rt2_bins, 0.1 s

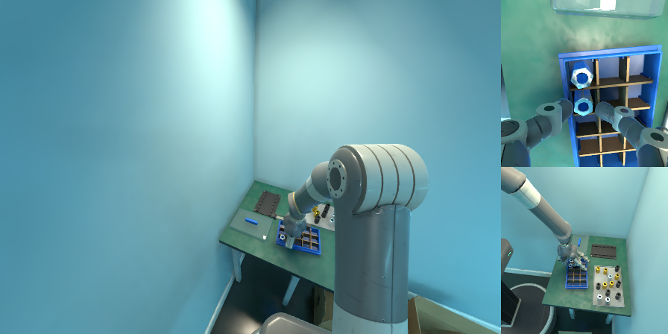R 493 135 865, 6 -2 -100, 100 -8 6, 27, tips 0 -26 175, 30 111 168, 0 24 178, -30 103 173. Base. Camera 22 184 1637, 75 25 -62, 32 -95 0

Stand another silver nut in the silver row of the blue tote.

0 134 122 135 128 128 132 207 128 127 128 128 129 127 128 128 128 128 128 128 128 128 128
